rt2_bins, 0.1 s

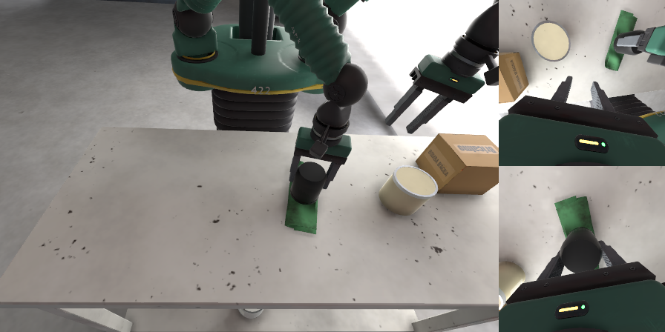R 465 119 71, 0 0 -100, -27 -96 0, 74. L 397 327 203, -6 -20 -98, -27 -94 21, 45. Base. Camera 834 -67 531, -67 5 -74, 3 100 4

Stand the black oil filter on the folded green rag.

0 128 128 126 128 128 128 106 128 128 128 128 128 128 152 128 128 128
